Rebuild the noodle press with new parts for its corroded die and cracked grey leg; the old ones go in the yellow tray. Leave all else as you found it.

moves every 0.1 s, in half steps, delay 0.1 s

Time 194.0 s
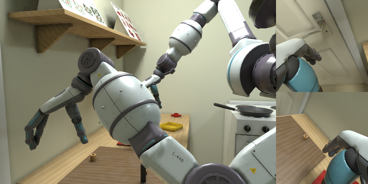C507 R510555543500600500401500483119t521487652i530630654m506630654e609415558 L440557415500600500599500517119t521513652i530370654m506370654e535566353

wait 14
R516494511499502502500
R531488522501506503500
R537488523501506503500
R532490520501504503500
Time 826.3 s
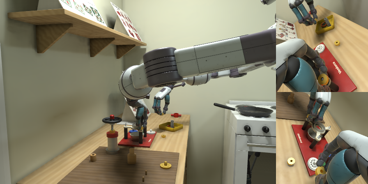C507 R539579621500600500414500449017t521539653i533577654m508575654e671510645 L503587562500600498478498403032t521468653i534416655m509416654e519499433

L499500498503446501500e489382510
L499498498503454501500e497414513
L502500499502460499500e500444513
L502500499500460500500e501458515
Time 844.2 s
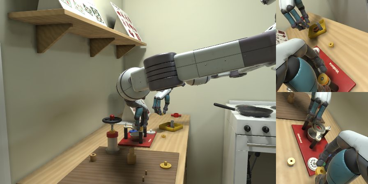C507 R539580621500600500414500449017t521538653i533577654m508575654e671510645 L503588562500600498465498406032t522468653i533416654m509416654e520505435

L503496501503440501500e486402480
L500498500503444501500e487384505
L500502496503452501500e493414508
L498500496501458502500e499442507
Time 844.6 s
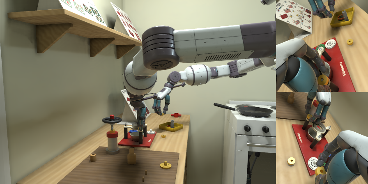C507 R539580621500600500414500449017t521538653i533577654m508575654e671510645 L503587562500600499501499400032t522468653i533416654m509417654e517489434

L500498500500460500500e501460511
L501498502500460500500e500476509
L502500499500456500500
L502500499500448500500
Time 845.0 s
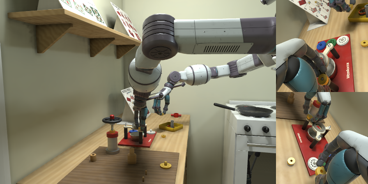C507 R539580621500600500414500449017t521538653i533577654m508575654e671510645 L504588562501600499535499406032t522468653i533416654m509416654e517481435

L500496500501444502500
L499498503499438503500e503536510
L499500503499422503500e504534529
L502500504499410503500e506534551
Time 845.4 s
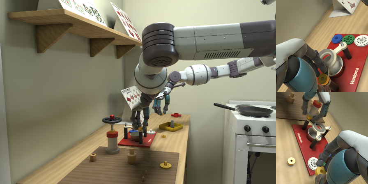C507 R539579621500600500414500449017t521538653i533577654m508575654e671510645 L503587562501600500574499433032t522468653i533416654m509416654e518488436

L504504503499404503500e508536568
L502500504498404501500e512532581
L501500502496404502500e517532590
L501500502496404502500e521534595
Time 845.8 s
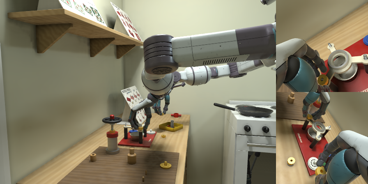C507 R539580621500600500414500449017t521538653i533577654m508575654e671510645 L503587562501600502600499496032t522468653i533416654m509416654e520495451

L503502501496404500500e528538594
L501500502496412500500e528536585
L503500501496434500500e524528564
L504504498496458500500
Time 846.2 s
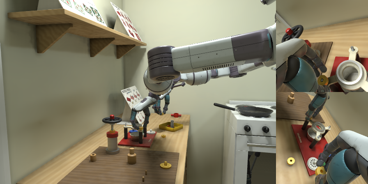C507 R539580621500600500414500449017t521538653i533577654m508575654e671510645 L503587563500600501584499554032t522468653i533416654m509416654e525503466

L502500499496480500500
hold
hold
hold
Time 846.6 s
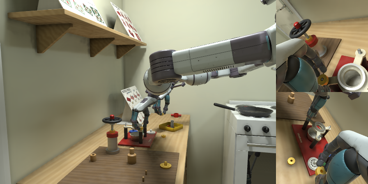C507 R539580621500600500414500449017t521538653i533577654m508575654e671510645 L504587562500600499579500561032t522468653i533416654m509416654e526504469

hold
Lt500498500m500502500
Lt500495500i500504500m500505500
hold
Lt500496500m500505500
Lt500496500i500504500m500505500
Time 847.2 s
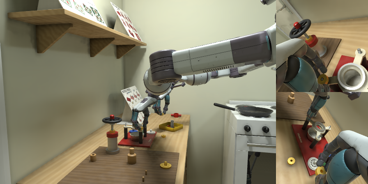C507 R539580621500600500414500449017t521538653i533577654m508575654e671510645 L504587562500600499579500561023t522464653i533419654m509421655e526504469

Lt500496500m500502500
L500500500500504500500t500501500i500504501m500499500
L500500500500522500500t500499499i500499500m500502499
L500500500500542500500t500494498i500501499m500505498
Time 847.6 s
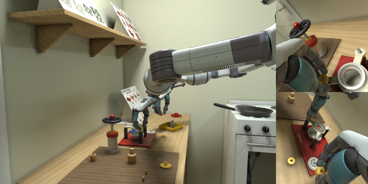C507 R539580621500600500414500449017t521538653i533577654m508575654e671510645 L504587562500600499581500559021t522463653i533422655m509422655e526504469

Rt502512497i499492497m500496498 L499500498502564499500t501488497i500504498m500507498e479468446
L499500498502580499500t501487497i499505499m500507498e475460430
L501498497502586499500t500489497e475462421
L499500498502586499500t500487497e479470419
